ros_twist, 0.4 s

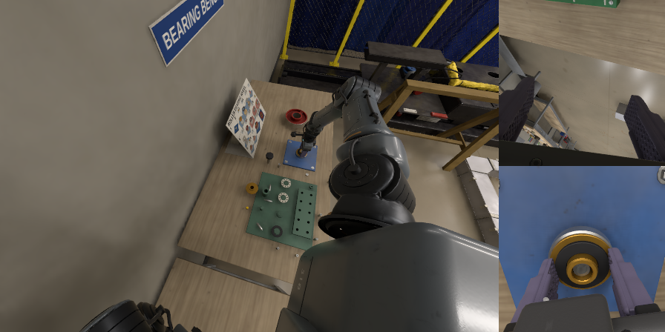R 127 -740 906, 0 -1 -100, -28 96 -1, 54. L 200 189 1239, -53 37 -76, -15 -93 -35, 94. Base. Head -66 60. Camera 187 -61 1765, 20 -45 -87, -91 -41 0

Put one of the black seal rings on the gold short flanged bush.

right_twist: {linear: {x: 0.000, y: 0.000, z: 0.000}, angular: {x: 0.00, y: 0.00, z: 0.00}}
right_gripper: {position: 0.072}
left_twist: {linear: {x: 0.000, y: 0.000, z: 0.000}, angular: {x: 0.00, y: 0.00, z: 0.00}}
left_gripper: {position: 0.094}
cmd_vel: {linear: {x: 0.000, y: 0.000}, angular: {z: 0.000}}
head: {pan: 0.00, tilt: 0.00}
